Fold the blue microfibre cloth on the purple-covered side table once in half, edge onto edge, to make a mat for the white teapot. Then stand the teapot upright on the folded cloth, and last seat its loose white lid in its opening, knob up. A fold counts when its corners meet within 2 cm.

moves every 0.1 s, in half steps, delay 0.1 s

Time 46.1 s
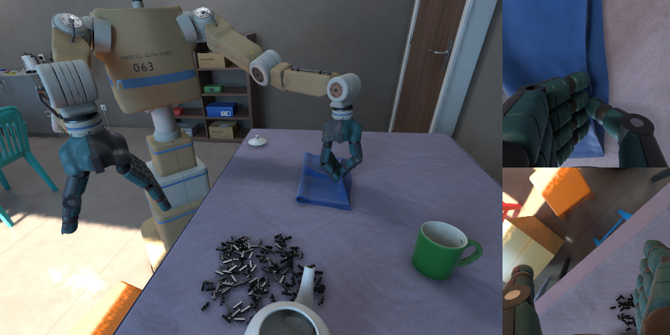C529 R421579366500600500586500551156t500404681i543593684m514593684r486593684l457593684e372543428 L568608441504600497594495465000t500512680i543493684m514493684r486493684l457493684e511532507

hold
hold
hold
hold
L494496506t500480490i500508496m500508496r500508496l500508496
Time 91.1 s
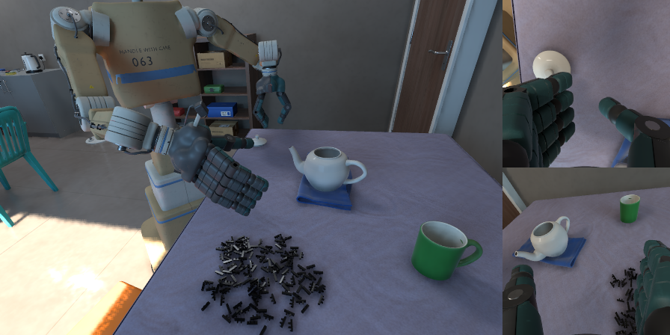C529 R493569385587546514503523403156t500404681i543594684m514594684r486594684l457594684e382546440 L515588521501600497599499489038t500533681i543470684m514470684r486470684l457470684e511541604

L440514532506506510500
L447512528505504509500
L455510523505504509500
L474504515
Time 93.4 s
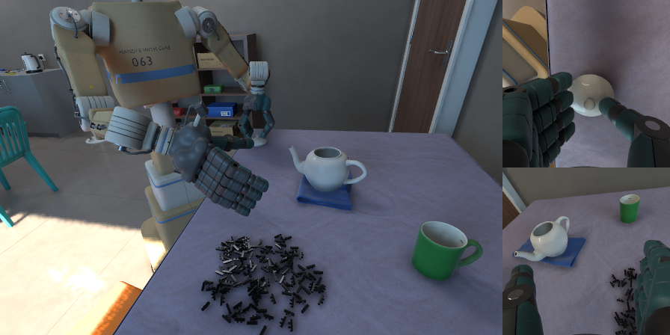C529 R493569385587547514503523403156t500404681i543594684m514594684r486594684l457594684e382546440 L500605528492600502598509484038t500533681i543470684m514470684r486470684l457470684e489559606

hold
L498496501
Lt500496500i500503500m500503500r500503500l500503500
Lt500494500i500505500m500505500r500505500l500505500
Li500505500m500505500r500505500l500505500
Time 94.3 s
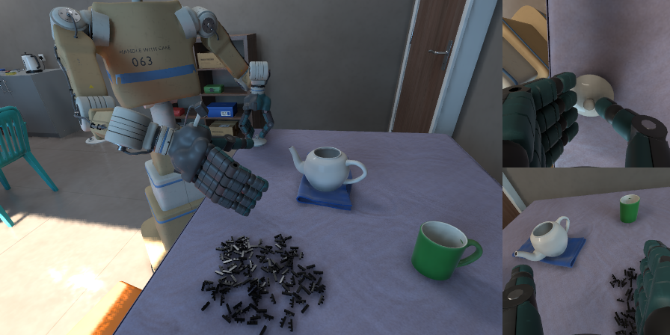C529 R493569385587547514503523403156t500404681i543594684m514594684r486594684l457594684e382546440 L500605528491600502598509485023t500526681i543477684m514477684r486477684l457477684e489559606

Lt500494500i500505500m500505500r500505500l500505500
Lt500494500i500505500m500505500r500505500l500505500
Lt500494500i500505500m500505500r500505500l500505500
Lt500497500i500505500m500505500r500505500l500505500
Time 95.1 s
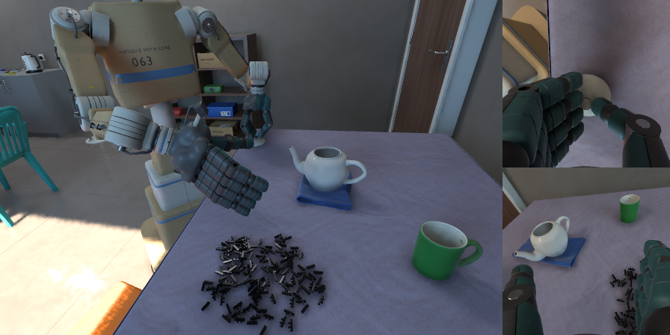C529 R493569385587547514503523403156t500404681i543594684m514594684r486594684l457594684e382546440 L500605528491600501598509485011t500522681i543485684m514485684r486485684l457485684e489559606

Li500507499m500507499l500507499
Lt500495498i500503499m500503499r500503499l500503499
Lt500487495i500505498m500505498r500505498l500505498
Lt500480492i500508497m500508497r500507497l500508497
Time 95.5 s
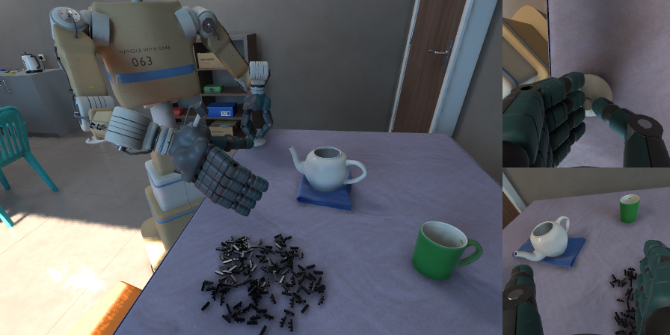C529 R493569385587547514503523403156t500404681i543594684m514594684r486594684l457594684e382546440 L500605528491600501598509485010t500523681i543487684m514487684r486487684l457487684e489559606

Lt500478490i500509496m500509496r500508496l500509496
Lt500479491
hold
Lt500481492r500508497
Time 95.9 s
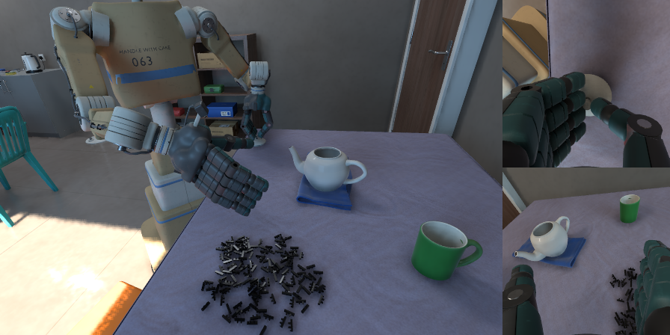C529 R493569385587547514503523403156t500404681i543594684m514594684r486594684l457594684e382546440 L500605528491600501598509485006t500520680i543488683m514488683r486488683l457488683e489559606

L498496501
L498482501
L497468502
L497460502
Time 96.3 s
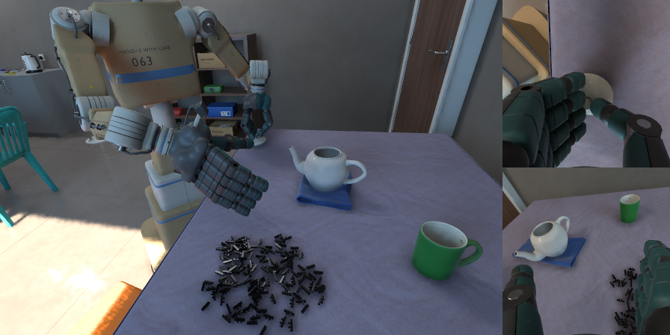C529 R493569385587546514503523403156t500404681i543594684m514594684r486594684l457594684e382546440 L500603528491600501598509485003t500518679i543489683m514489683r486489683l457489683e491558606

L497464502t500487494i500505498m500505498l500505498
L497476499t500491497i500504499m500504499r500504499l500504499
Lt500507504i500497502m500497502r500497502l500497502
L498496501t500505504i500499502m500499502r500499502l500499502
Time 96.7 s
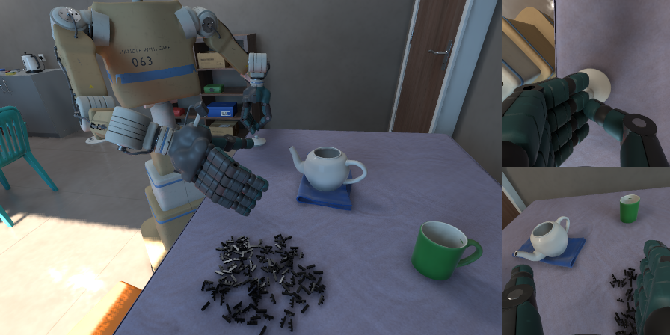C529 R493569385587546514503523403156t500404681i543594684m514594684r486594684l457594684e382546440 L500597528492600501599508485000t500509676i543494681m514494681r486494681l457494681e497553607

Lt500503504
Lt500506503i500493501m500493501r500493501l500493501
L497498504t500511501i500487500m500487500r500487500l500487500
L498498505t500516501i500483500m500483500r500483500l500483500
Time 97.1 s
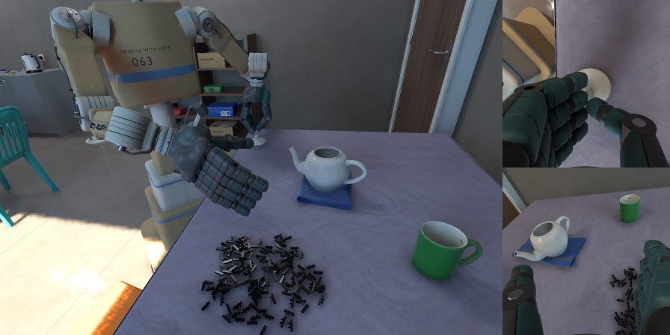C529 R493569385587547514503523403156t500404681i543594684m514594684r486594684l457594684e382546440 L500597528491600501598509485000t500515680i543490683m514490683r486490683l457490683e498553607

L498498505t500516500i500484500m500484500r500484500l500484500
L497500504i500489500m500489500r500489500l500489500
L497504504
L499506503t500504500
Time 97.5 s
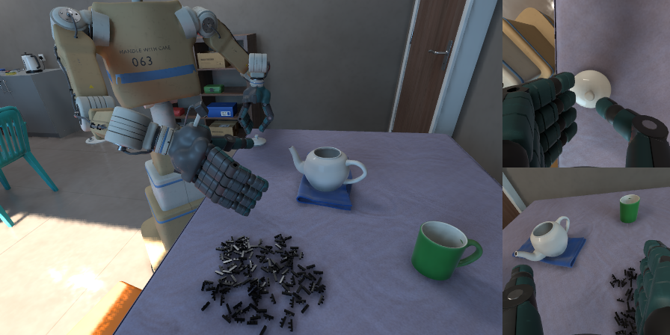C529 R493569385587547514503523403156t500404681i543594684m514594684r486594684l457594684e382546440 L500598529491600501598509485031t500529680i543472683m514472683r486472683l457472683e497552608

L498506501
L498508501
L498512501
L498514501
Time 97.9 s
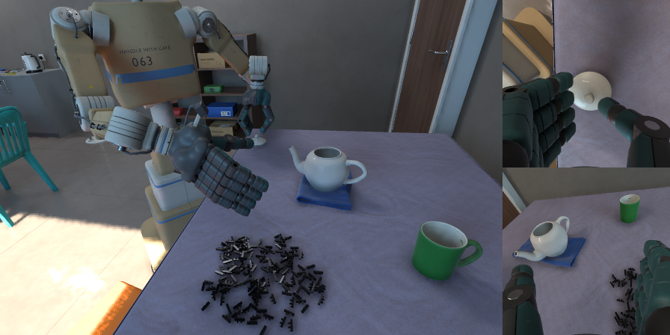C529 R493569385587547514503523403156t500404681i543594684m514594684r486594684l457594684e382546440 L500600529491600501598509485035t500532680i543471683m514471683r486471683l457471683e495554608

L497514502
L497516502
L498516501
L500512500
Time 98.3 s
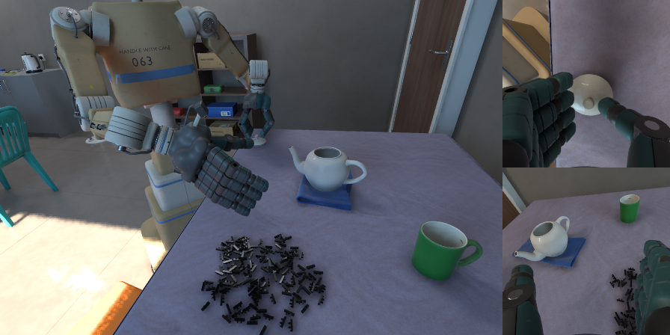C529 R493569385587547514503523403156t500404681i543594684m514594684r486594684l457594684e382546440 L500605529491600502598509485035t500532680i543471683m514471683r486471683l457471683e490558607

L498508501
L497506499
hold
hold
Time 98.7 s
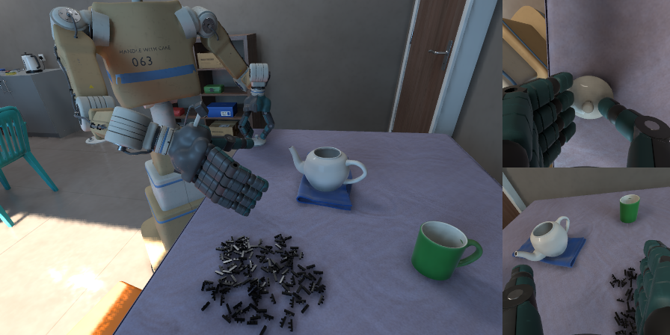C529 R493569385587547514503523403156t500404681i543594684m514594684r486594684l457594684e382546440 L500607529491600502598509485035t500532680i543471683m514471683r486471683l457471683e488559607

hold
Lt500495500i500505500m500505500r500505500l500505500
hold
Lt500495500
Lt500495500i500505500m500505500r500505500l500505500
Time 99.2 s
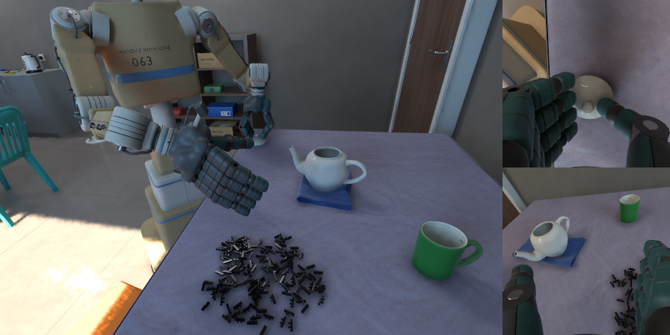C529 R493569385587547514503523403156t500404681i543594684m514594684r486594684l457594684e382546440 L500607529491600502598509485029t500529680i543475683m514475683r486475683l457475683e487560607

Lt500495500i500505500m500505500r500505500l500505500
Lt500495500
Lt500495500i500505500m500505500r500505500l500505500
Lt500495500i500505500m500505500r500505500l500505500
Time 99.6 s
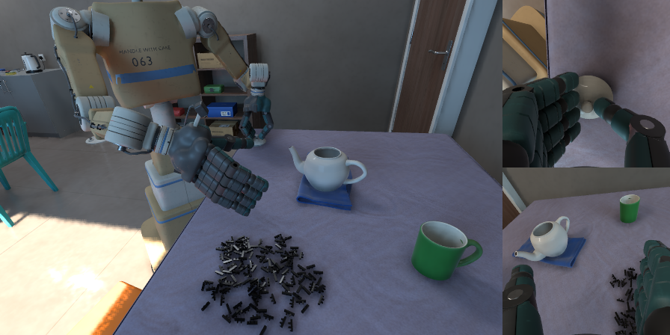C529 R493569385587547514503523403156t500404681i543594684m514594684r486594684l457594684e382546440 L500607529491600502598509485019t500524680i543480683m514480683r486480683l457480683e488560607

Lt500495500
Lt500495500i500505500m500505500r500505500l500505500
Lt500500499i500505500m500505500r500499500l500505500
Lt500501500i500505500m500505500r500499500l500505500
